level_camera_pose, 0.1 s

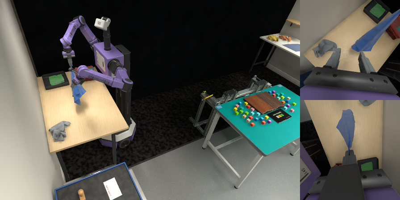R -635 993 1574, 6 99 -13, -89 0 -45, 2. L -531 1026 1325, -50 83 26, 46 -1 89, 56. Base. Camera 2219, 5 65 76, 100 -8 0
R341748644506599487411500455002 L367756581450583526546499589056 B500500500

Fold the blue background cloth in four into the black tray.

R341748644503600495411500455000 L368761580445575536553499585056
